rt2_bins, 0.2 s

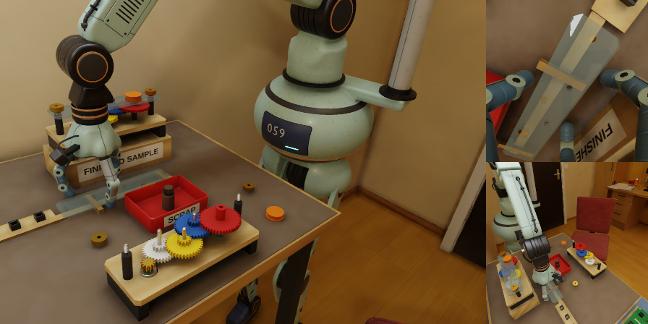R 544 -140 23, -1 0 -100, -15 -99 0, 83, tips 0 -50 146, 43 25 147, -43 25 146. Base. Camera 902 434 452, -73 -49 -48, -60 80 10

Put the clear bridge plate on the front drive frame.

0 128 128 125 128 128 128 104 128 128 128 128 128 128 128 128 128 128 128 128
